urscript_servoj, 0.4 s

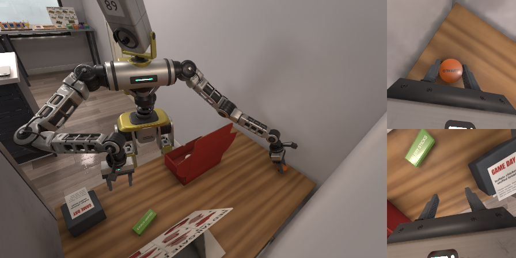R joints 54 44 -70 116 58 -97 66, 390 -175 921, 9 -7 -99, -1 -100 7, 64. L joints 31 42 5 37 32 -47 0, 499 657 819, 45 31 -84, 57 -82 0, 50. Torso joints 484. Base. Camera 884 -122 1567, -71 36 -61, 39 92 8
servoj([0.9429, 0.7703, -1.2154, 2.0246, 1.0193, -1.6905, 1.1453]) # right
rq_move(107) # right
servoj([0.5424, 0.7270, 0.0838, 0.6536, 0.5617, -0.8239, -0.0079]) # left
rq_move(139) # left
set_torso([0.484])
set_base([0.000, 0.000, 0.0000])

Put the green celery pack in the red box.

servoj([0.9367, 0.7000, -1.2021, 1.9446, 0.9905, -1.7036, 1.2694]) # right
rq_move(100) # right
servoj([0.4039, 0.7562, 0.1252, 0.8766, 0.5663, -0.9251, 0.0870]) # left
rq_move(163) # left
set_base([0.000, 0.000, 0.0004])
